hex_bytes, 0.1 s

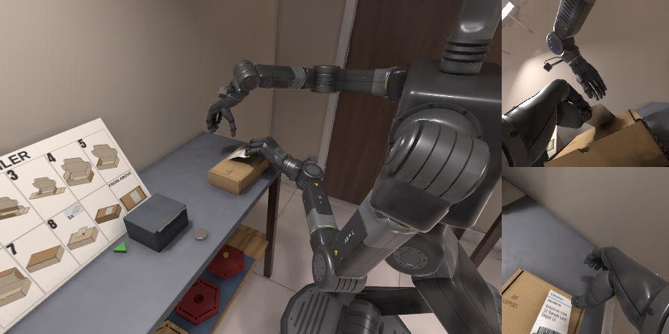R -96 419 871, 7 100 -4, -86 8 50, 75, tips 15 2 124, 21 91 125, 4 92 125, -12 92 122, -28 93 108. L 8 457 808, -78 37 50, 33 93 -17, 0, tips 14 -40 124, 20 -50 125, 4 -51 125, -12 -46 121, -27 -49 109. Base. Camera 1364, 1 55 84, 100 -1 0

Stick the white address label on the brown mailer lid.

80080080080080080037E80080080080080080080080080080080080080080080080382380A7D87FE802FFF800800800800800800800800800800800800800800800800800800
